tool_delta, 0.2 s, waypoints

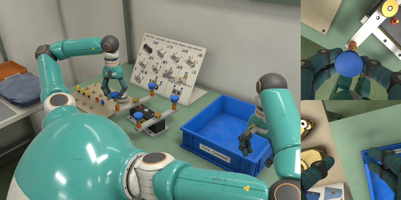R 292 591 626, 0 100 0, -61 0 79, 51, tips 0 -34 145, 12 34 147, -12 34 147. L -182 623 1074, -3 100 0, 97 3 -24, 22, tips 0 20 145, 12 -19 147, -12 -20 146. Camera 774, -2 52 85, 100 4 0

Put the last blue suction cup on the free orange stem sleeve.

R500501500500500500501t500500500i500500500m500500500 L501504506500500498486t500484493i500514495m500511496
